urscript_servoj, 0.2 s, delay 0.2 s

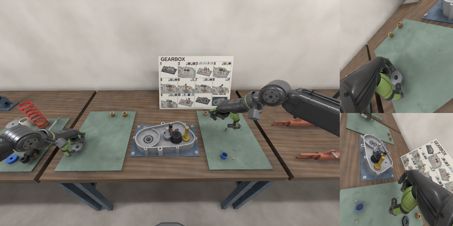R joints 83 62 -83 105 93 -55 -9, 490 -216 119, 0 0 -100, 64 77 0, 30, tips 15 16 107, 16 78 107, 6 43 74, -10 40 66, -21 39 59. L joints 59 84 -79 105 69 -38 20, 446 414 6, -4 1 -100, -99 16 4, 22, tips 17 -21 107, 17 -71 108, 6 -44 64, -10 -42 58, -21 -41 52. Torso joints 337. Base. Head 0 43. Camera 105 1 542, 73 0 -68, 0 -100 0
servoj([1.4399, 1.0839, -1.4425, 1.8320, 1.6152, -0.9592, -0.1653]) # right
rq_move(176) # right
set_thumb([0.015, 0.016, 0.107]) # right
set_index([0.016, 0.078, 0.107]) # right
set_middle([0.006, 0.043, 0.074]) # right
set_ring([-0.010, 0.040, 0.066]) # right
set_little([-0.021, 0.039, 0.059]) # right
servoj([1.0214, 1.4611, -1.3735, 1.8348, 1.2092, -0.6668, 0.3539]) # left
rq_move(197) # left
set_thumb([0.017, -0.021, 0.107]) # left
set_index([0.017, -0.071, 0.108]) # left
set_middle([0.006, -0.044, 0.064]) # left
set_ring([-0.010, -0.042, 0.058]) # left
set_little([-0.021, -0.041, 0.052]) # left
set_torso([0.337])
set_base([0.000, 0.000, 0.0000])
set_head([-0.0007, 0.7511])

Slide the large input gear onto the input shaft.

rq_move(175) # right
set_little([-0.021, 0.039, 0.060]) # right
servoj([1.0367, 1.4692, -1.3567, 1.8478, 1.2266, -0.6954, 0.3456]) # left
rq_move(237) # left
set_thumb([0.016, -0.023, 0.105]) # left
set_index([0.018, -0.066, 0.106]) # left
set_middle([0.006, -0.045, 0.064]) # left
set_ring([-0.011, -0.043, 0.057]) # left
set_little([-0.021, -0.040, 0.052]) # left
set_head([0.0012, 0.7510])
